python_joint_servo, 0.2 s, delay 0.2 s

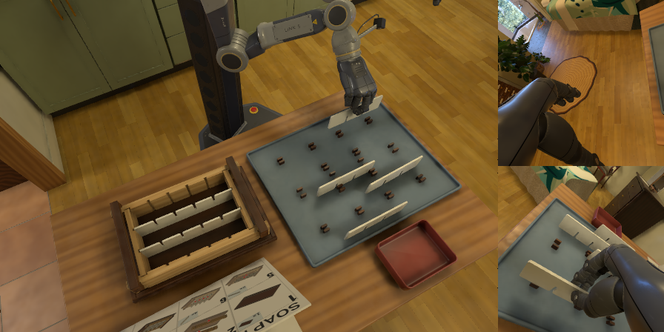R joints -30 15 8 99 -35 -86 49, 498 -140 87, 8 -4 -100, 84 -54 9, 0, tips 14 39 124, 23 53 125, 6 54 125, -10 40 60, -21 40 54. L joints -12 41 -4 110 -8 -115 10, 493 114 266, 0 0 -100, -100 0 0, 96, tips 15 12 123, 21 -106 124, 4 -106 125, -13 -107 122, -28 -104 102. Torso joints 671. Base. Camera 603 -761 759, -32 40 -86, 83 55 -5
right.servo_j([-0.525, 0.256, 0.140, 1.725, -0.613, -1.503, 0.847])
right.gripper.move(0.000)
right.move_thumb(0.014, 0.039, 0.124)
right.move_index(0.023, 0.053, 0.125)
right.move_middle(0.006, 0.054, 0.125)
right.move_ring(-0.010, 0.040, 0.060)
right.move_little(-0.021, 0.040, 0.054)
left.servo_j([-0.215, 0.713, -0.064, 1.927, -0.137, -2.010, 0.178])
left.gripper.move(0.096)
left.move_thumb(0.015, 0.012, 0.123)
left.move_index(0.021, -0.106, 0.124)
left.move_middle(0.004, -0.106, 0.125)
left.move_ring(-0.013, -0.107, 0.122)
left.move_little(-0.028, -0.104, 0.102)
torso.move(0.671)
base.move(0.000, 0.000, 0.000)

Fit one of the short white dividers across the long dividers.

right.servo_j([-0.535, 0.367, 0.196, 1.857, -0.683, -1.722, 0.740])
right.move_thumb(0.017, 0.058, 0.116)
right.move_index(0.021, 0.043, 0.121)
right.move_middle(0.005, 0.045, 0.121)
right.move_ring(-0.010, 0.041, 0.057)
right.move_little(-0.021, 0.040, 0.052)
left.servo_j([-0.215, 0.715, -0.065, 1.928, -0.138, -2.012, 0.178])
